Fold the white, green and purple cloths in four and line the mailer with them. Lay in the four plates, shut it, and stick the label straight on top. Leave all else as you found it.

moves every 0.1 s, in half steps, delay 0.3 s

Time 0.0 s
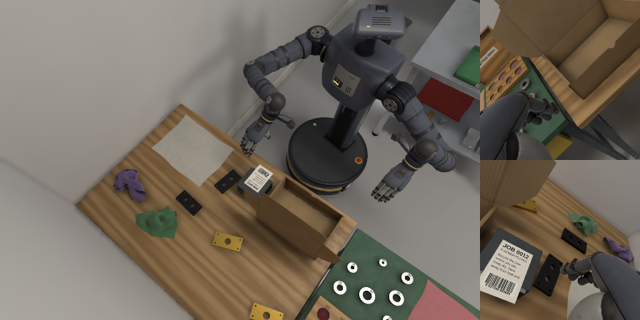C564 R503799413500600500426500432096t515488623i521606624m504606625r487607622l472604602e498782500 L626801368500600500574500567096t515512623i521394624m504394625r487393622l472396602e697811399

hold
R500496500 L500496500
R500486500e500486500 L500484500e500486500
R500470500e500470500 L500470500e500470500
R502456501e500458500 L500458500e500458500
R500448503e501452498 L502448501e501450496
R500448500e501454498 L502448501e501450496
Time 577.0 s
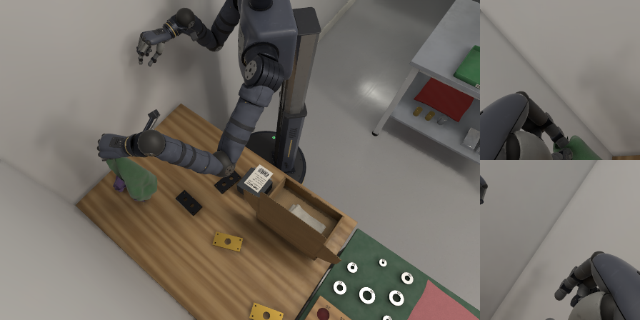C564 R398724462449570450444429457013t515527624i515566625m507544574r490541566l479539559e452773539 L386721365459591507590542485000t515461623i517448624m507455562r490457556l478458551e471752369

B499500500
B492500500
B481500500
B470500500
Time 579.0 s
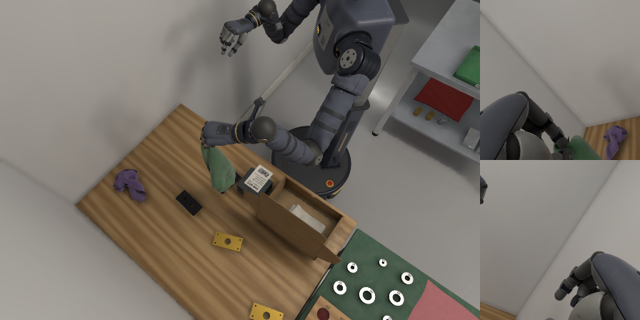C564 R476723471449570450444429458013t515527624i515566625m507544574r490541566l479539559e529773548 L464720375458591507589542485000t515461623i517448624m507455562r490457556l478458551e547752378

hold
hold
hold
hold
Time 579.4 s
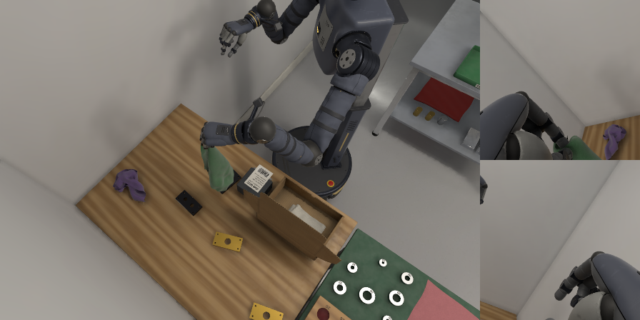C564 R474724471449570450444429457013t515527624i515566625m507544574r490541566l479539559e529773548 L462721374459591507590542485000t515461623i517448624m507455562r490457556l478458551e547752378

hold
hold
hold
hold
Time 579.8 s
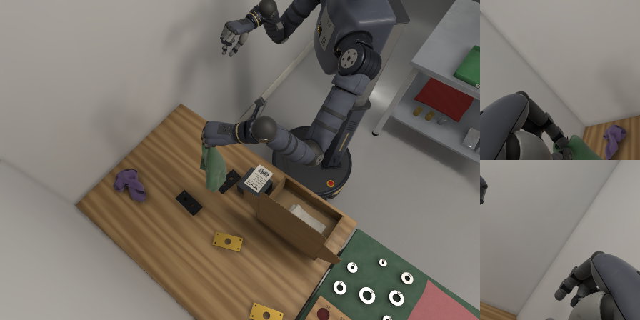C564 R475724471449570450444429457013t515527624i515566625m507544574r490541566l479539559e529773548 L463721375459591507589542485000t515461623i517448624m507455562r490457556l478458551e547752378

hold
hold
hold
hold
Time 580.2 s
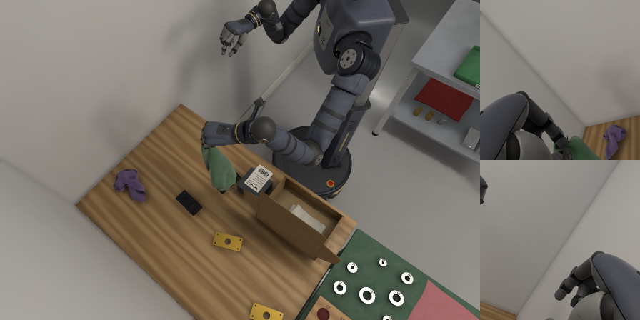C564 R475724471449570450444429457013t515527624i515566625m507544574r490541566l479539559e529773548 L463721375459591507589542485000t515461623i517448624m507455562r490457556l478458551e547752378

hold
hold
hold
hold
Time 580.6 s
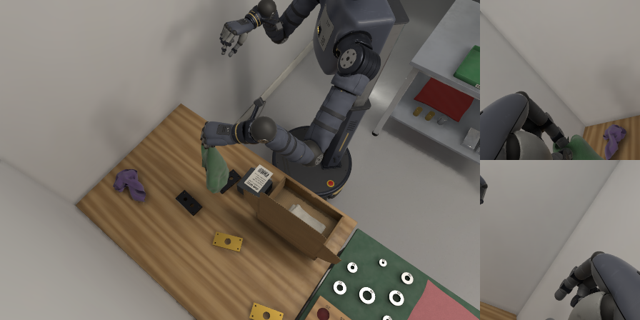C564 R475724471449570450444429457013t515527624i515566625m507544574r490541566l479539559e529773548 L463721375459591507590542485000t515461623i517448624m507455562r490457556l478458551e547752378

hold
hold
hold
hold
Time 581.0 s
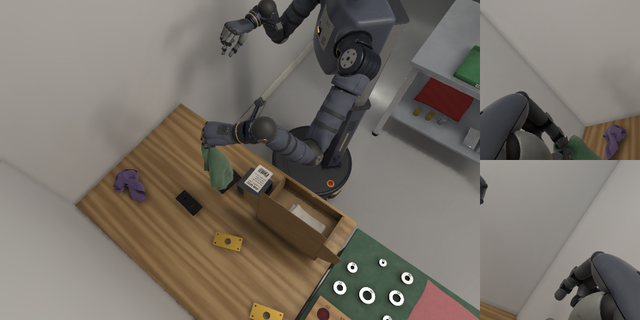C564 R475724471449570450444429457013t515527624i515566625m507544574r490541566l479539559e529773548 L463721375459591507590542485000t515461623i517448624m507455562r490457556l478458551e547752378

hold
hold
hold
hold
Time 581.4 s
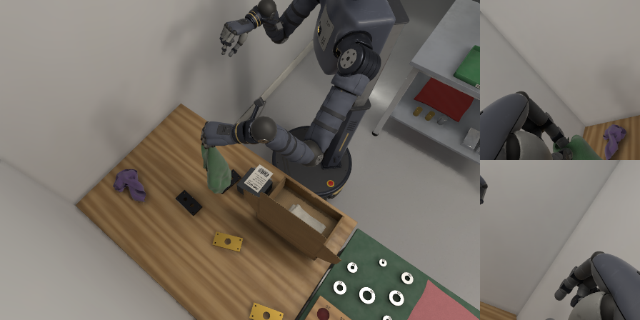C564 R475724471449570450444429457013t515527624i515566625m507544574r490541566l479539559e529773548 L463721375459591507590542485000t515461623i517448624m507455562r490457556l478458551e547752378

hold
hold
hold
hold
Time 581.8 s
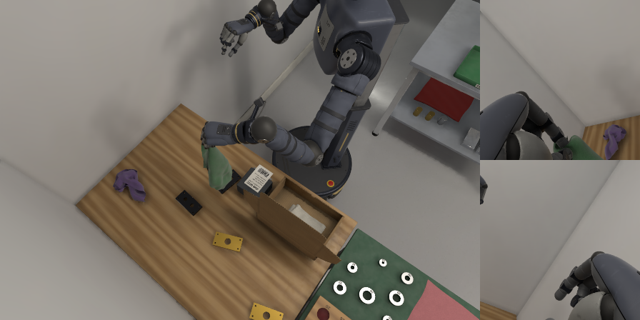C564 R475724471449570450444429457013t515527624i515566625m507544574r490541566l479539559e529773548 L463721375459591507590542485000t515461623i517448624m507455562r490457556l478458551e547752378

hold
hold
hold
hold
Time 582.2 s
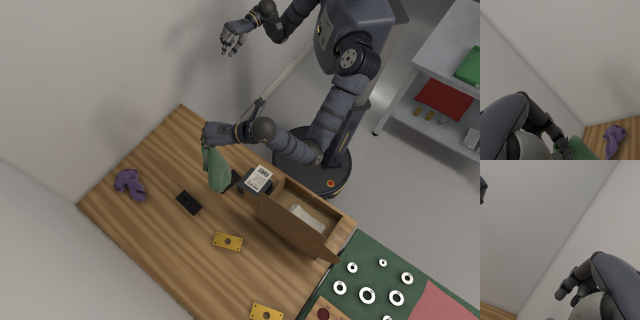C564 R475724471449570450444429457013t515527624i515566625m507544574r490541566l479539559e529773548 L463721375459591507590542485000t515461623i517448624m507455562r490457556l478458551e547752378

hold
hold
hold
hold
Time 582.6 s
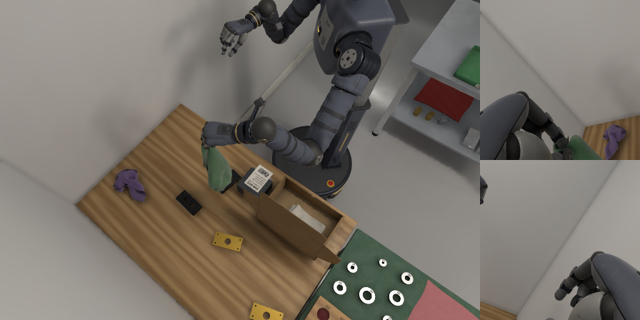C564 R475724471449570450444429457013t515527624i515566625m507544574r490541566l479539559e529773548 L463721375459591507590542485000t515461623i517448624m507455562r490457556l478458551e547752378

hold
hold
hold
hold
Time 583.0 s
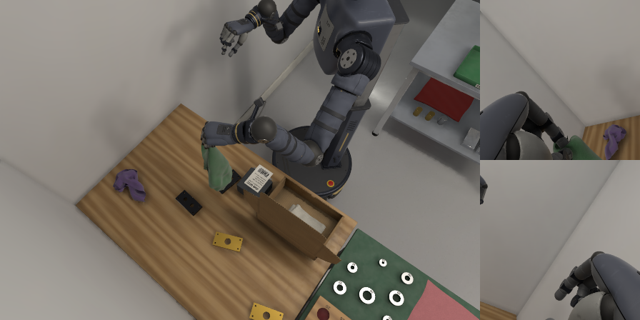C564 R475724471449570450444429457013t515527624i515566625m507544574r490541566l479539559e529773548 L463721375459591507590542485000t515461623i517448624m507455562r490457556l478458551e547752378

hold
hold
hold
hold
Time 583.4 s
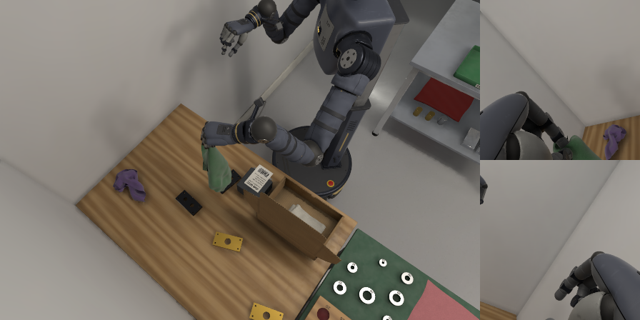C564 R475724471449570450444429457013t515527624i515566625m507544574r490541566l479539559e529773548 L463721375459591507590542485000t515461623i517448624m507455562r490457556l478458551e547752378

hold
hold
hold
hold
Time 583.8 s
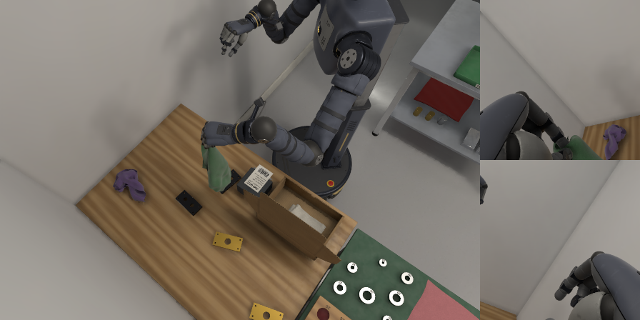C564 R475724471449570450444429457013t515527624i515566625m507544574r490541566l479539559e529773548 L463721375459591507590542485000t515461623i517448624m507455562r490457556l478458551e547752378

hold
hold
hold
hold
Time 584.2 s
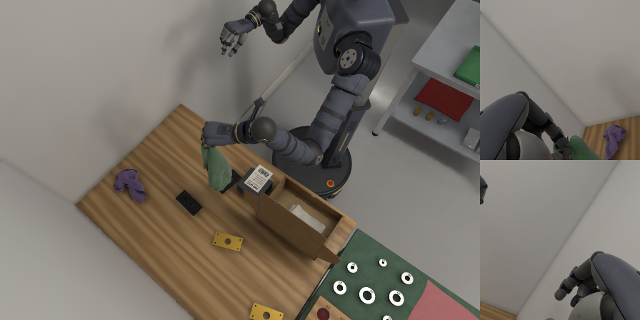C564 R475724471449570450444429457013t515527624i515566625m507544574r490541566l479539559e529773548 L463721375459591507590542485000t515461623i517448624m507455562r490457556l478458551e547752378

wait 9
L499500502
L497500503 B500500502
R500500497 L496498505 B500500504
R502500494500498500500 L496498505500502500500 B500500506
R502500491 L496500505 B500500508
R502500491500498500500 L494500508500502500500 B500500510
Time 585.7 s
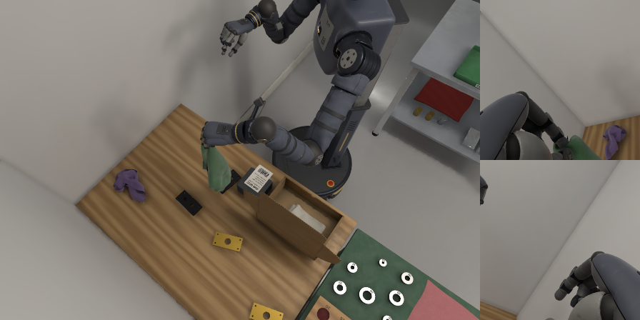C564 R475724471449570450444429457013t515527624i515566625m507544574r490541566l479539559e529773548 L463721375459591507590542485000t515461623i517448624m507455562r490457556l478458551e547752378

R502498491 L490500512500502500500 B500500512
R502498494500498500500 L486500517500504500500 B500500513
R501500496 L483500520500504500500 B500500515
R501500496500498500500 L481498523500504500500 B500500516
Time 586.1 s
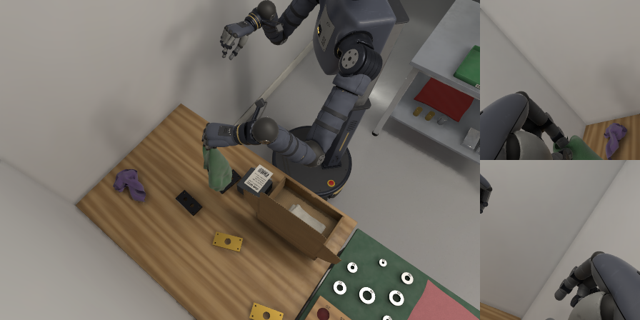C564 R476724466451570448446429455013t515527624i515566625m507544574r490541566l479539559e527773545 L464721373459591506590542486000t515461623i517448624m507455562r490457556l478458551e549751378

R502500494 L477500525500506500500 B500500518
R502500494 L474500528502506501500 B500500519
R502500494500498500500 L473498529502506501500 B500500520
R501500496 L471498531499508502500 B500500521
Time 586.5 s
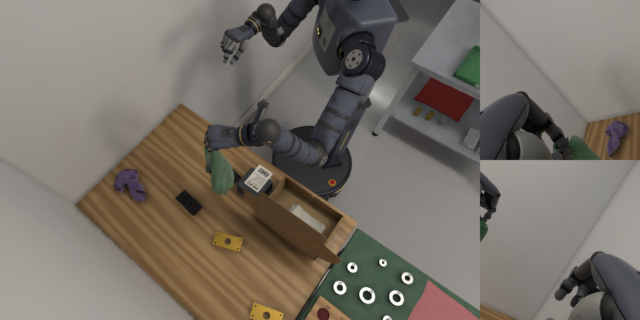C564 R477724460454570446448429452013t515527624i515566625m507544574r490541566l479539559e524773541 L466721371459591506590542487000t515461623i517448624m507455562r490457556l478458551e552751377

R501500498 L469500534499508502500 B500500522
R503500497 L468500535500508500500 B500500523
L465500538500508500500 B500500523
R501500498 L464498540500508500500 B500500524
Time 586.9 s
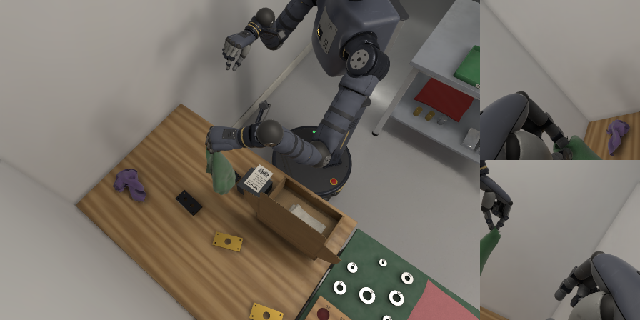C564 R480724451458570443452429448013t515527624i515566625m507544574r490541566l479539559e521773536 L467721370458591505590542488000t515461623i517448624m507455562r490457556l478458551e554750377

R501500498500498500500 L462500539500508500500 B500500524
L462498539502510501500e468496520 B500500525
L462500542500510500500 B500500524
L461500543500510500500 B500500524
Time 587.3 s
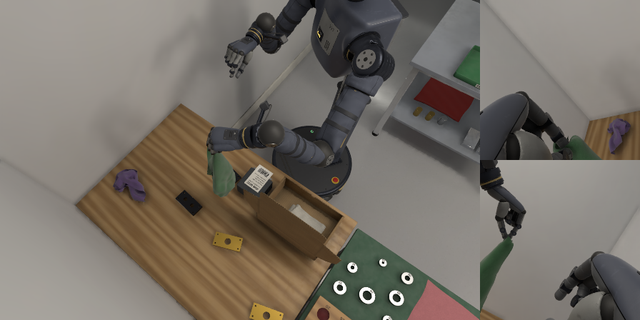C564 R483724443462570440456429445013t515527624i515566625m507544574r490541566l479539559e518773530 L468721369459591505590542489000t515461623i517448624m507455562r490457556l478458551e557748377

R500498500 L460500542500510500500 B500500524
L461498540499508502500 B500500524
R500500500 L464500540499508502500 B500500523
R499500502 L464500540500510500500 B500500522
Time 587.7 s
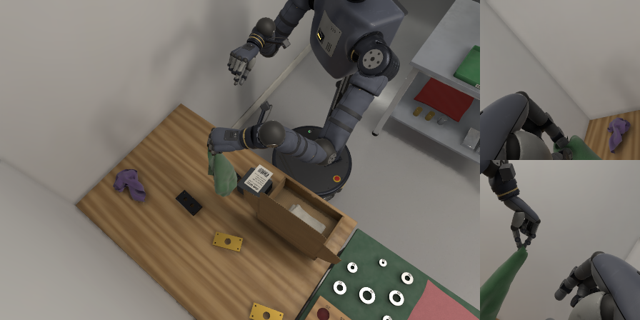C564 R487724435467570437460429442013t515527624i515566625m507544574r490541566l479539559e515773525 L468721369459591505590542489000t515461623i517448624m507455562r490457556l478458551e558747378

R499500504500502500500 L462498539502510501500 B500500521
R499500504 L462500539502508501500 B500500520
R499500504 L465500538500508500500 B500500519
L469500534500508500500 B500500518
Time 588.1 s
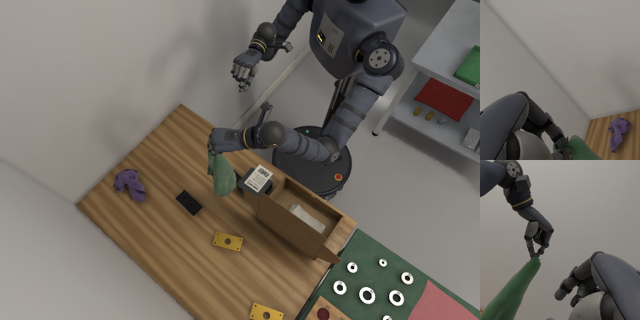C564 R491724427472570435464429439013t515527624i515566625m507544574r490541566l479539559e513773519 L468721369459591505590542489000t515461623i517448624m507455562r490457556l478458551e560745379

R497500503 L470498532500508500500 B500500517
R497500503500502500500 L471498531499506502500 B500500515
R498500506 L473500529499506502500 B500500513
R498500506 L474500528500506500500 B500500512
